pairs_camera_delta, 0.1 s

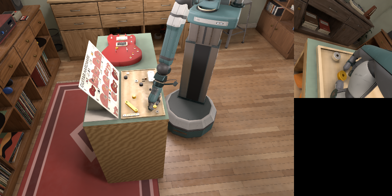R 44 56 1148, 2 69 72, -57 60 -56, 17, tips 17 24 106, 17 69 107, 7 43 74. Base. Camera 1728, -2 -69 -72

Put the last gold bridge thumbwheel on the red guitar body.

position x=+0 y=+0 z=+1 rotation rx=+0.1 ry=+0.0 rz=+0.1 grip=-7 thumb thumb_x=+0 thumb_y=+5 thumb_z=+0 index index_x=+0 index_y=-5 index_z=+0 middle middle_x=+0 middle_y=+0 middle_z=+0 | base forward=+0 left=+0 turn_left=+0.0
